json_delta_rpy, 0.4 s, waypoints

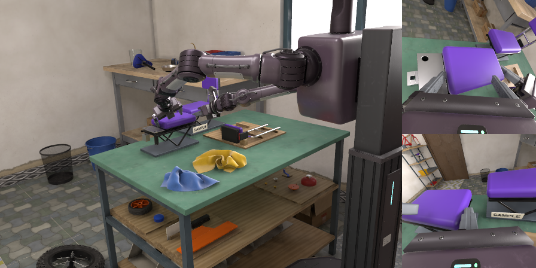R 774 127 134, 83 39 -40, 37 -92 -13, 0. L 746 279 158, 59 -43 -68, -24 -90 37, 110. Base. Camera -720 1093 630, 79 -53 -32, -57 -82 -5

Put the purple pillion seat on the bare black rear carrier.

{"right": {"position": {"x": -2.1, "y": 4.4, "z": -5.6}, "rotation": {"roll": 0.4, "pitch": -0.1, "yaw": 0.5}}, "left": {"position": {"x": 0.8, "y": -6.0, "z": -5.9}, "rotation": {"roll": -0.6, "pitch": -0.2, "yaw": -0.8}}}
